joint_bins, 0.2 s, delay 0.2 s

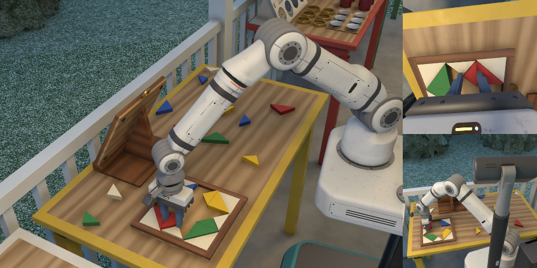R joints -40 48 90 0 42 -43, 519 381 40, 0 0 -100, 99 -13 0, 33. Torso joints 505. Base. Camera 142 1140 960, 29 -75 -60, -94 -35 -1

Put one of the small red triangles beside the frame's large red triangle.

128 128 128 128 128 129 114 128 128 128 128
